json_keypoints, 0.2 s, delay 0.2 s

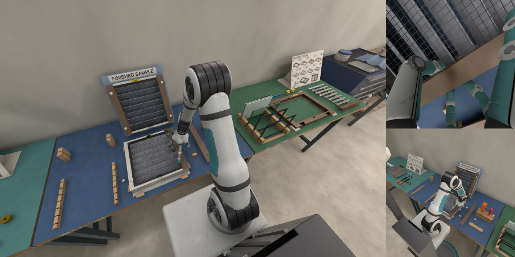R 518 43 54, 2 24 -97, -1 -97 -24, 49, tips 0 -32 146, 112 -36 129, 19 27 147, -19 27 147, -112 -37 129. Base. Camera 13 155 846, 59 -26 -77, -40 -92 0
{"arm": {"points": [515.5, 13.9, 170.3, 517.9, 76.4, 62.2, 517.4, 9.5, 45.5], "thumb": [0.0, -32.1, 146.2], "index": [112.4, -36.3, 129.4], "middle": [18.9, 26.7, 146.9], "ring": [-19.0, 26.6, 146.7], "little": [-112.3, -36.7, 129.0]}, "base": [0.0, 0.0, 0.000]}

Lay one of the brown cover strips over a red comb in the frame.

{"arm": {"points": [509.6, 12.1, 169.5, 512.0, 73.7, 61.3, 511.5, 8.9, 45.0], "thumb": [0.0, -31.6, 146.2], "index": [112.9, -36.2, 128.9], "middle": [18.8, 25.6, 146.6], "ring": [-18.1, 24.8, 146.4], "little": [-112.0, -36.5, 129.3]}, "base": [0.1, 0.2, 0.000]}
